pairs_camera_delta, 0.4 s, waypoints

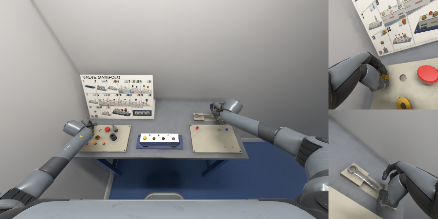R 350 28 860, 0 63 78, 0 -78 63, 16, tips 18 24 107, 26 69 109, 6 44 75, -13 40 66. L -497 137 831, 0 62 79, 50 68 -53, 16, tips 17 -31 123, 25 -64 125, 6 -63 124, -13 -40 66. Base. Head 0 52. Camera 752, 0 -62 -78

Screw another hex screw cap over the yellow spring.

R: position x=+0 y=+0 z=+0 grip=-1 thumb thumb_x=+0 thumb_y=+0 thumb_z=+0 index index_x=+0 index_y=+0 index_z=+0 middle middle_x=+0 middle_y=+0 middle_z=+0 ring ring_x=+0 ring_y=+0 ring_z=+0 | L: position x=+0 y=+0 z=+0 rotation rx=+0.1 ry=+0.0 rz=+0.0 grip=-16 thumb thumb_x=+1 thumb_y=-18 thumb_z=-6 index index_x=-1 index_y=+10 index_z=-3 middle middle_x=+0 middle_y=+11 middle_z=-4 ring ring_x=+0 ring_y=+0 ring_z=-5 | base forward=+0 left=+0 turn_left=+0.0 | head pan=+0.1 tilt=+0.0
